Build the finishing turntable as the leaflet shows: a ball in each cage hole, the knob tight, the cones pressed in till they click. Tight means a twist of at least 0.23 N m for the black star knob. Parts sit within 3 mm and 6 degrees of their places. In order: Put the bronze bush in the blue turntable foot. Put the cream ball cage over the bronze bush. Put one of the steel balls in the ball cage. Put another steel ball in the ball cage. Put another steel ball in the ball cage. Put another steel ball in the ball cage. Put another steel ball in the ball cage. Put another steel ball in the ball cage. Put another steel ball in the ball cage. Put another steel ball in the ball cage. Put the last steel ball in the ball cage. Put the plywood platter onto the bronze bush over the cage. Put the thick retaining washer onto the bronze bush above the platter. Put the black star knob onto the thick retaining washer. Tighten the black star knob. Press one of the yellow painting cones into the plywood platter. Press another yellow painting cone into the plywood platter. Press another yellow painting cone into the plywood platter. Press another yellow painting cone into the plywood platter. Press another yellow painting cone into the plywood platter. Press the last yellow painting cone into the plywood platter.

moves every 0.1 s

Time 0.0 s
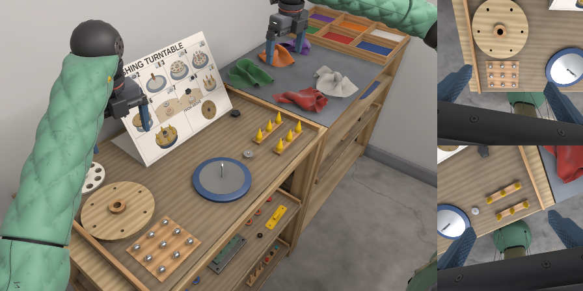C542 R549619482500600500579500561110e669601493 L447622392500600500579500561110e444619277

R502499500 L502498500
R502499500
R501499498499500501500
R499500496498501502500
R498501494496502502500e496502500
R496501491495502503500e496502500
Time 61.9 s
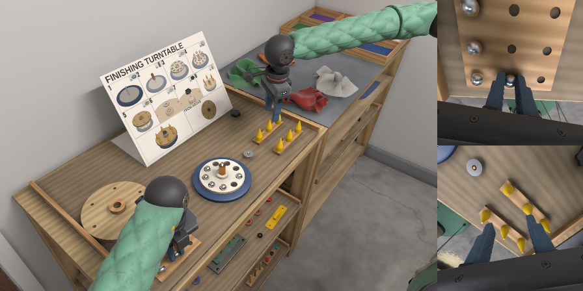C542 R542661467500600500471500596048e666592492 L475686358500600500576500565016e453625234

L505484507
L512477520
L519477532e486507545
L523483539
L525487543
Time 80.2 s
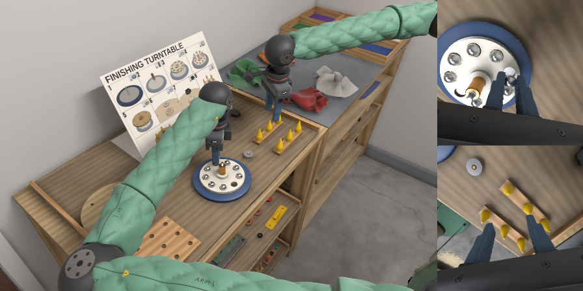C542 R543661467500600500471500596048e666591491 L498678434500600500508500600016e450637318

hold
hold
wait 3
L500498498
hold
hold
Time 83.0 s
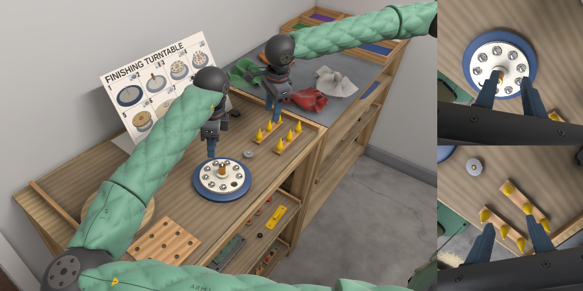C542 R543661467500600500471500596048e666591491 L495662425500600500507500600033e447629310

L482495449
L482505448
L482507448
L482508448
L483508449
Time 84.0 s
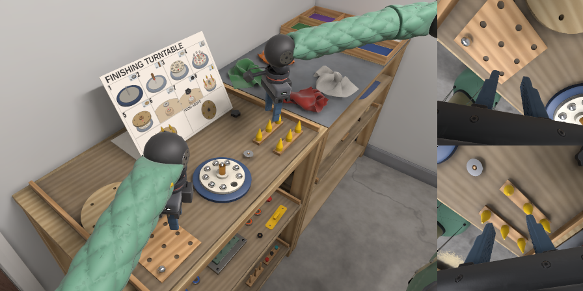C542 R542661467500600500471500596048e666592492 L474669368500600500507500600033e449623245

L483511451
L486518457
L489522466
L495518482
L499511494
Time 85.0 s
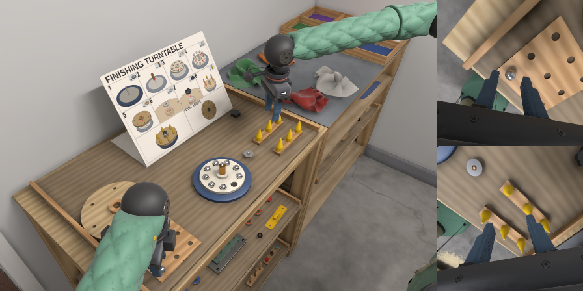C542 R542661467500600500471500596048e666592492 L467680349500600500507500600033e458619223

hold
L502498500
hold
L502498500
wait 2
L502506501
L502514501
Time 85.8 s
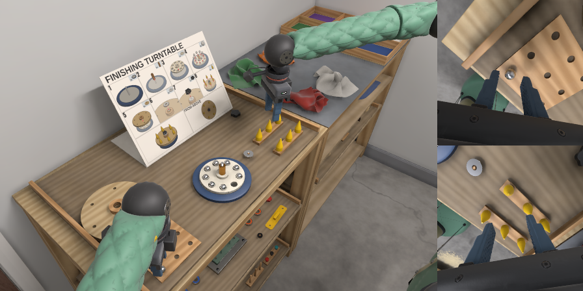C542 R542661467500600500471500596048e666592491 L467681349500600500507500600033e458620224

L502514500
L501509500
L501503500
hold
hold
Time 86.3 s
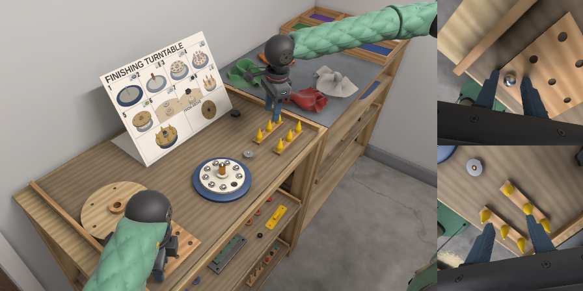C542 R542661467500600500471500596048e666592492 L467686349500600500507500600033e457621224

L501498500500500500466
hold
hold
hold
hold
L501493500
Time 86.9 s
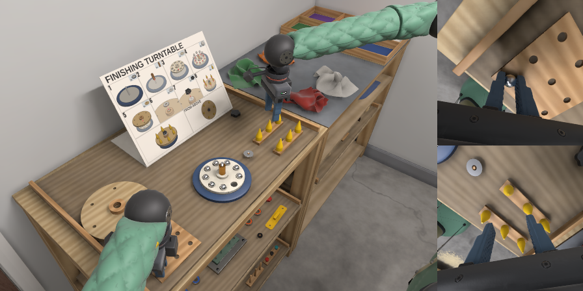C542 R542661467500600500471500596048e666592492 L467686349500600500507500600016e457621224

L503488502
L512481514500497500500
L521477528500495500500
L527481538500494501500e481512549
L531487544500493501500
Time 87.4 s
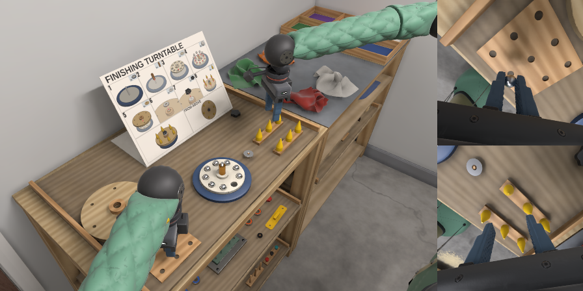C542 R543661467500600500471500596048e666592492 L473678358500600500502500600016e452623237

L532491544500493500500
L532493544500493500500
L533493544501493500500
L533493545501493500500
L533493545500493500500e495512566
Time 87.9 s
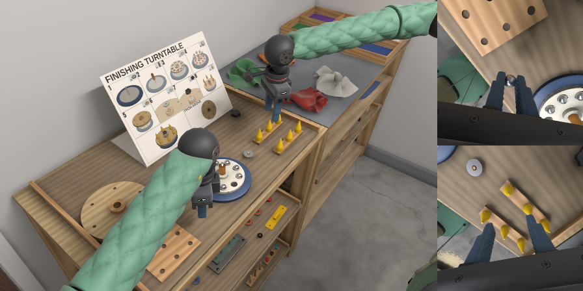C542 R542661467500600500471500596048e666592491 L490675382500600500488500599016e446632269

L532493544500493500500e498508564
L532493545501493500500
L532496544501493500500
L528503538500494500500
L524510531500494500500
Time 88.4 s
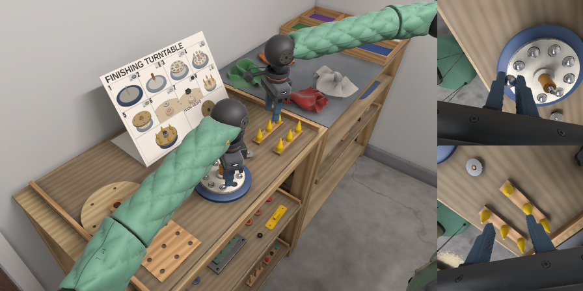C542 R542661467500600500471500596048e666591491 L508673408500600499474501597016e447636301

L514511517
L505509505
L501504499
hold
hold
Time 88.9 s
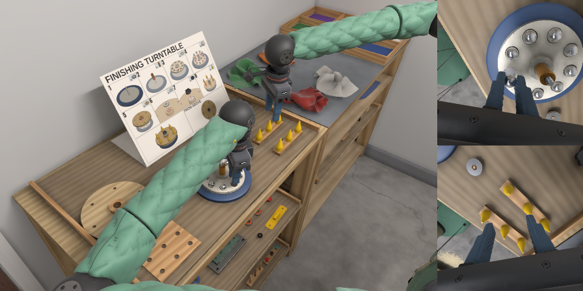C542 R543661467500600500471500596048e666591491 L511678413500600500471500596016e448639306

hold
hold
hold
L500499499
hold
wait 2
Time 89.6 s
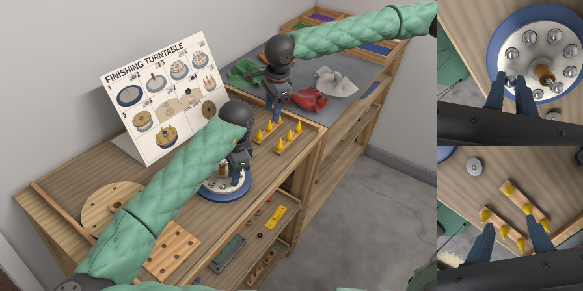C542 R542661467500600500471500596048e666591491 L511678413500600500472500596016e448639306

L502504499
L503510499
L502509499
L501505499501500501515
L501501499501500501510
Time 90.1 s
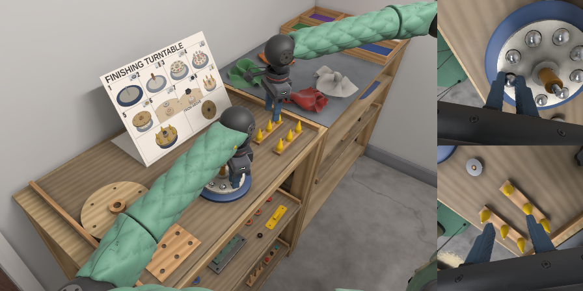C542 R542661467500600500471500596048e666591491 L512682413500600500472500596016e448641305

L502499499500500500500
L501498500
L501498500
L501491500
L501481500
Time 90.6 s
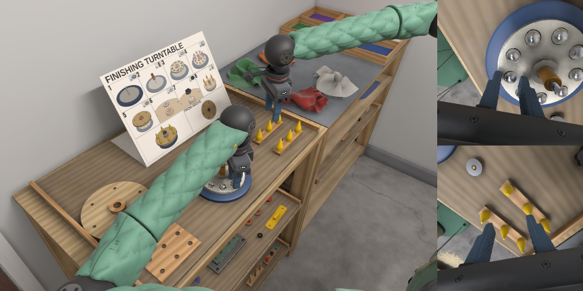C542 R542661467500600500471500596048e666591491 L512680413500600500472500596026e448641306

L500467499
L498456498500500500535
L490452497
L479455494e495475493
L465470490e492468477
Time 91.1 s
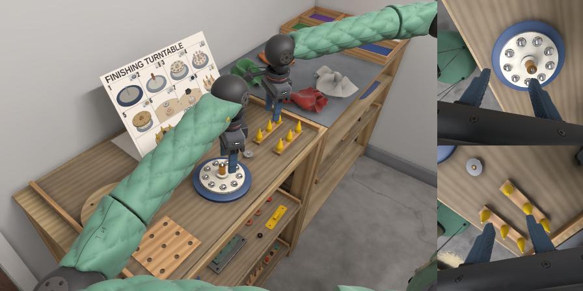C542 R543661467500600500471500596048e666591491 L507660412500600500472500596058e446630304

L454486487e493475468
L450500486e496491468
L449507487
L450510487
L451510487
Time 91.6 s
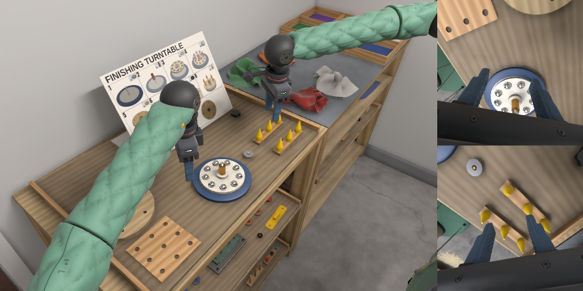C542 R542661467500600500471500596048e666592491 L477660404500600500472500596061e444623286

L450511487
L451511487
L452510487
L450510487
L450512488e501501490
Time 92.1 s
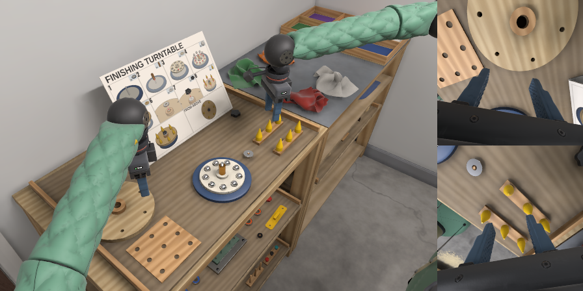C542 R542661467500600500471500596048e666592491 L449667397501600500472500596061e444625272

L453514488e501502492
L460519489e501505496
L470523491
L485517496
L496510499
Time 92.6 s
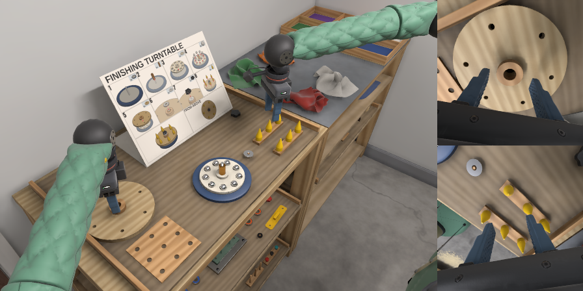C542 R542661467500600500471500596048e666591492 L432677393500600500472500596061e445626267

L501503500
hold
L502498500
hold
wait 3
L502497500
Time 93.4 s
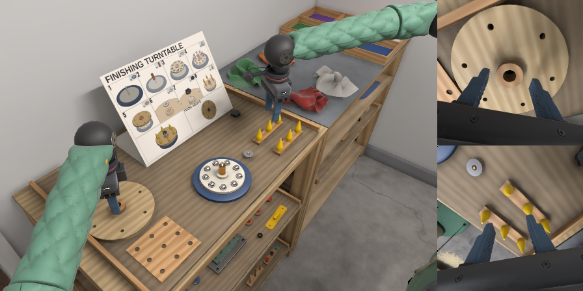C542 R542661467500600500471500596048e666591492 L432678393500600500471500596061e445626267

hold
hold
hold
L501506500
L501514500
L501513500
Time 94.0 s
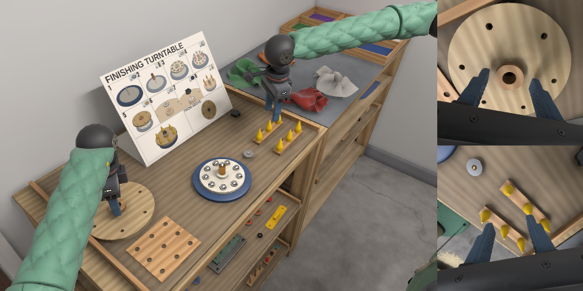C542 R542661467500600500471500596048e666591492 L432681393500600500472500596061e445627267

L501508500
hold
L502500499
L502498499500500500460
L501498500500500500460
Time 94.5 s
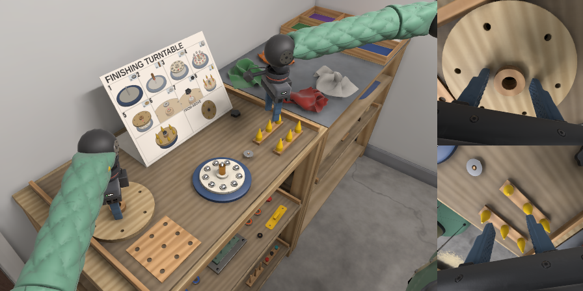C542 R542661467500600500471500596048e666591492 L432684393500600500472500596061e445628267

L501498500500500500460
L501498500500500500460
L501498500500500500490
L501498500500500500490
L501498500500500500490
L501493500
L502486500
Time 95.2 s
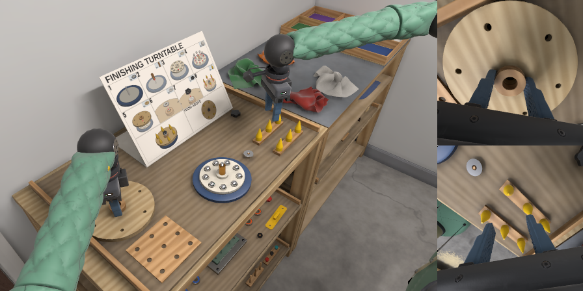C542 R542661467500600500471500596048e666591492 L432684393500600500472500596043e445628267

L505470501
L510455503
L521452508
L532458512
L541471516e497493525
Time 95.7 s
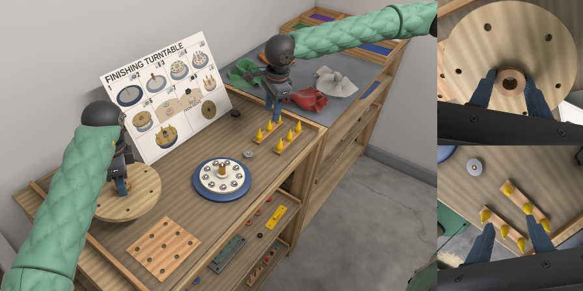C542 R542661467500600500471500596048e667591491 L438666395500600500471500596043e444623271

L547482519
L549489520
L550492520500500500500
L552494520
L551494520
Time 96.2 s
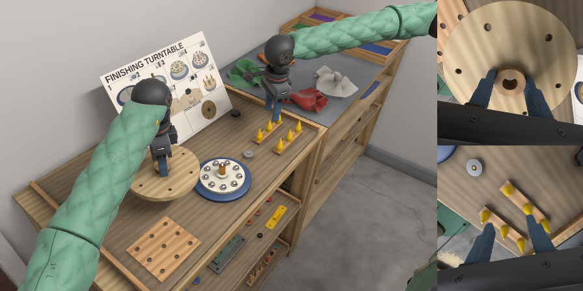C542 R542661467500600500471500596048e666592491 L463659406500600500471500596043e444623284

L552494521
L550495520
L551496520e504501540
L550498519e506502542
L545505517
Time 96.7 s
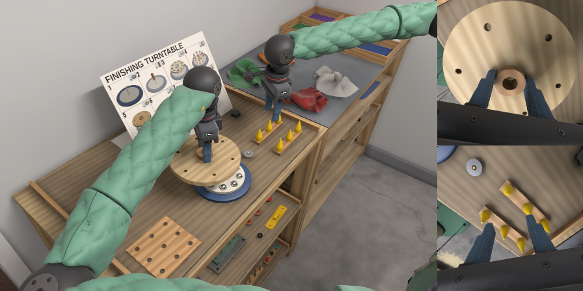C542 R542661467500600500471500596048e666591491 L491658417500600500471500596043e445623304

L535512513
L521512508
L508508502
L501503499
hold
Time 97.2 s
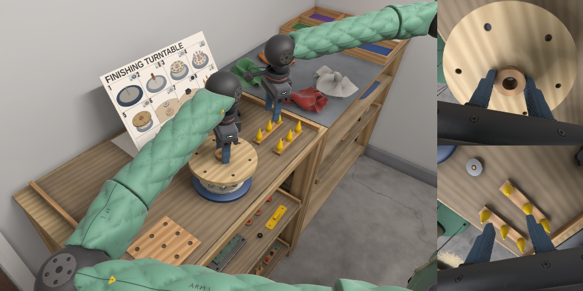C542 R542661467500600500471500596048e666591491 L503664422500600500471500596043e447627311

hold
hold
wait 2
L500498499
hold
hold
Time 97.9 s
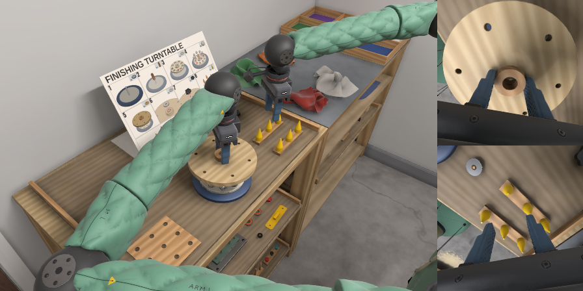C542 R542661467500600500471500596048e666591491 L503664422500600500471500596043e447627311

hold
L501504498
L501510498
L501511498
L501508499
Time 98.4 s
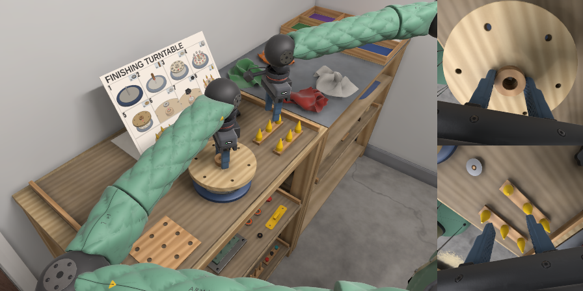C542 R542661467500600500471500596048e666591491 L503669422500600500471500596043e447629310

hold
hold
hold
hold
L501506500
L501514500
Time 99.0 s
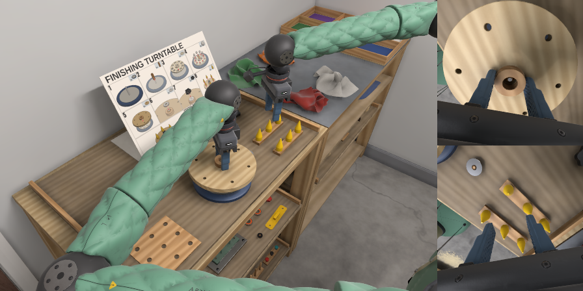C542 R543661467500600500471500596048e666591491 L503671422500600500471500596043e447630310

L501514499
L501509499500500501514
L501503499500500501512
hold
hold
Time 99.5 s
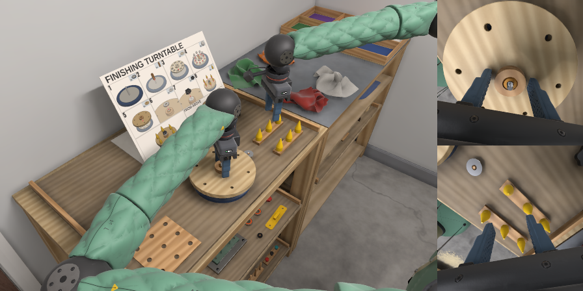C542 R543661467500600500471500596048e666591491 L503676422500600500471500596055e447633310

L501497500
L501486500
R500499498 L500473498
R492500489 L496463493
R482501479 L490460486
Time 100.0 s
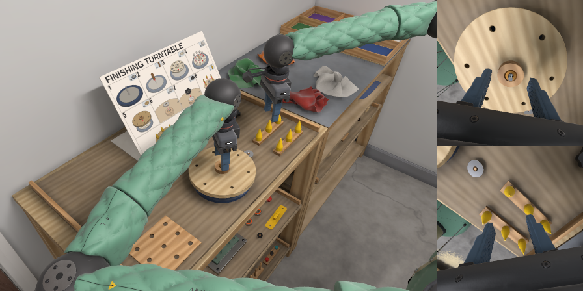C542 R541661465500600500471500596048e664592491 L502666421499600500471500596055e447628309

R473504470e461504496 L480467475
R469509466e455505494 L471479466
R471519468e457513494 L467489462
R477529474e464519495 L467495461
R487535484e475523497 L467497461
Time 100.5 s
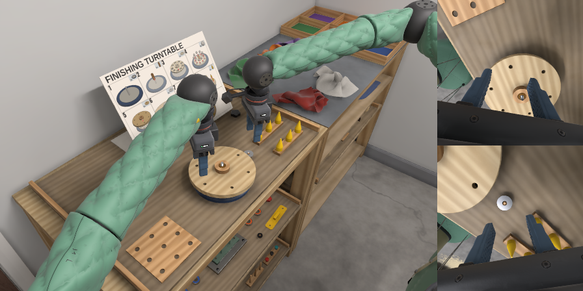C542 R526670450501600500471500596048e645595489 L486656403500600500472500596055e444623287

R495535494e486522499 L468497461
R501525499 L468498461
R502512499 L468499461
R502504499 L467501460e506495455
R501500499 L469504463e507495460
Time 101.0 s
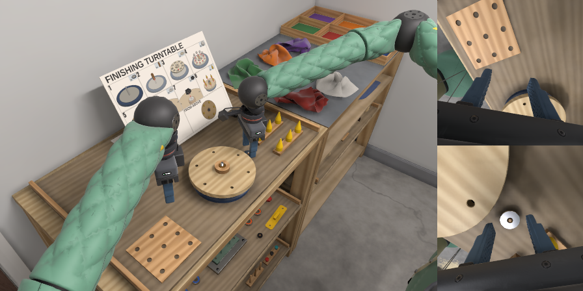C542 R524682448500600500471500596048e642601489 L468656382500600500472500596055e446620259

L475509471
L486513482
L494508493
hold
hold
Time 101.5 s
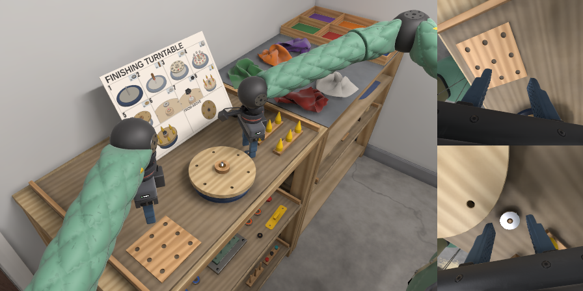C542 R524682448500600500471500596048e642601489 L460661373500600500472500596055e448620249

hold
hold
L501498499
R501501500
R501505500
